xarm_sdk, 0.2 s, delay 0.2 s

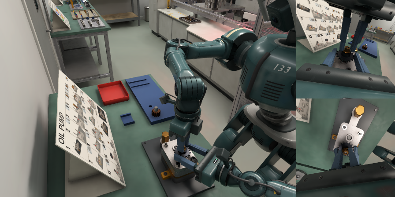R 469 76 144, 0 1 -100, -83 -55 -1, 19. L 467 81 117, 45 -88 -13, -89 -45 -1, 54. Base. Camera 725 446 631, -29 -76 -57, -93 37 -2
right.set_servo_cartesian([469.2, 76.4, 144.2, -179.7, 0.3, -56.6])
right.set_gripper_position(149)
left.set_servo_cartesian([466.8, 80.7, 116.6, -177.6, -82.3, -65.4])
left.set_gripper_position(417)
base.move(0.0, 0.0, 0.0)

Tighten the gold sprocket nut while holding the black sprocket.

right.set_servo_cartesian([469.3, 76.1, 144.1, -179.3, 0.0, -3.7])
left.set_servo_cartesian([466.8, 80.7, 116.6, -177.8, -82.3, -65.2])
left.set_gripper_position(347)
base.move(0.1, 0.0, 0.0)
